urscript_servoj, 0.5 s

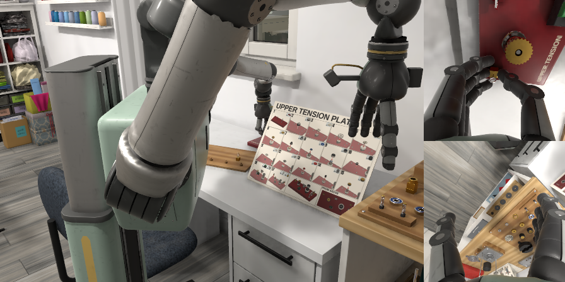R joints 155 18 -123 94 -84 59 60, 467 -131 376, 0 0 -100, 0 100 0, 126, tips 0 -75 145, 23 74 147, 0 74 147, -23 74 147. L joints -25 107 -19 48 -57 38 112, 293 857 41, 6 7 -100, -66 -75 -9, 10, tips 0 14 145, 23 -9 146, 0 -14 147, -23 -9 146. Torso joints 566. Base. Camera 261 -788 629, -12 93 -35, 99 11 -4
servoj([2.6999, 0.3202, -2.1496, 1.6393, -1.4632, 1.0280, 1.0461]) # right
rq_move(0) # right
set_thumb([0.000, -0.075, 0.145]) # right
set_index([0.023, 0.074, 0.147]) # right
set_middle([0.000, 0.074, 0.147]) # right
set_ring([-0.023, 0.074, 0.147]) # right
servoj([-0.4419, 1.8590, -0.3256, 0.8396, -1.0024, 0.6680, 1.9468]) # left
rq_move(234) # left
set_thumb([0.000, 0.014, 0.145]) # left
set_index([0.023, -0.009, 0.146]) # left
set_middle([0.000, -0.014, 0.147]) # left
set_ring([-0.023, -0.009, 0.146]) # left
set_torso([0.566])
set_base([0.000, 0.000, 0.0000])

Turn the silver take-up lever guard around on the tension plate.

rq_move(199) # left
set_thumb([0.000, 0.023, 0.145]) # left
set_index([0.023, -0.021, 0.147]) # left
set_middle([0.000, -0.024, 0.147]) # left
set_ring([-0.023, -0.021, 0.147]) # left
set_base([0.000, 0.000, -0.0004])
